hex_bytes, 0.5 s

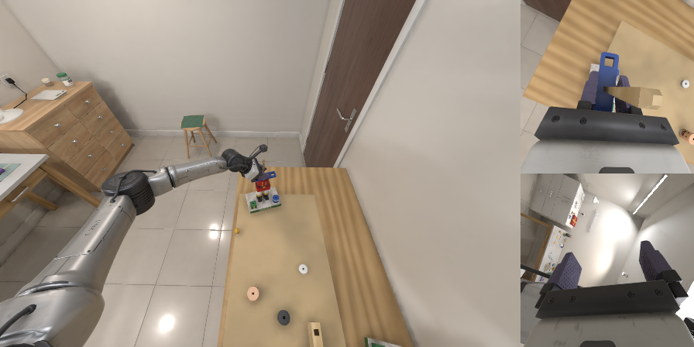R 83 -155 -466, -81 20 -56, 15 -84 -52, 94. L 14 600 485, 68 71 20, 28 1 -96, 29. Base. Head 25 51. Camera 833, 0 78 63, 100 0 0

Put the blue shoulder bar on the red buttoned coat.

8008008008008008000007FC8028007F37FD7F2873800800800800800
